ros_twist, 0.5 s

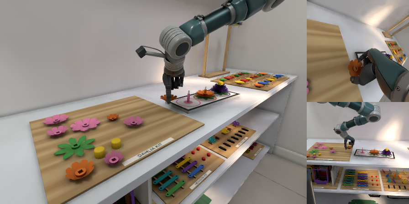R 386 -349 69, 0 0 -100, 49 -87 0, 36, tips 15 10 124, 15 80 125, 6 44 69, -10 41 61, -21 40 55. Base. Camera 100 158 261, 54 -77 -35, -82 -57 -2

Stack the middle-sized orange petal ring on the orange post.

twist: {linear: {x: -0.055, y: -0.177, z: 0.058}, angular: {x: 0.01, y: -0.01, z: -0.07}}
gripper: {position: 0.022}
thumb: {thumb_x: 0.000, thumb_y: 0.000, thumb_z: 0.000}
index: {index_x: 0.000, index_y: 0.000, index_z: 0.000}
middle: {middle_x: 0.000, middle_y: 0.000, middle_z: 0.000}
ring: {ring_x: 0.000, ring_y: 0.000, ring_z: 0.000}
little: {little_x: 0.000, little_y: 0.000, little_z: 0.000}
cmd_vel: {linear: {x: 0.000, y: 0.000}, angular: {z: 0.000}}
